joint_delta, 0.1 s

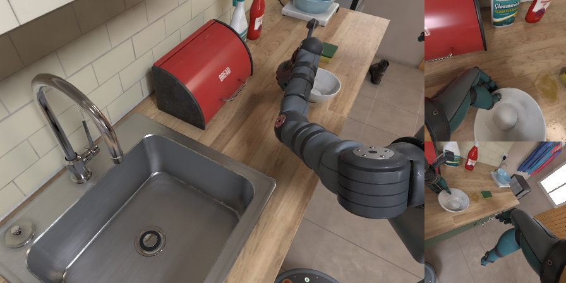R joints 122 67 -83 126 -92 99 -113, 384 -221 1192, 0 1 -100, 98 -18 -1, 96, tips 15 -12 123, 21 106 124, 4 106 125, -13 107 122, -28 104 102. L joints 57 1 -38 61 21 -82 97, 613 -8 959, 14 -59 -79, -61 -68 40, 0, tips 16 -39 123, 19 -55 125, 4 -52 124, -12 -48 122, -27 -50 109. Torso joints 778. Camera -115 477 1582, 63 -17 -76, -24 -97 2

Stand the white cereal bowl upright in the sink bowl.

L509500504509502483500500t501472486i501521490m501508496r500500500l500499500
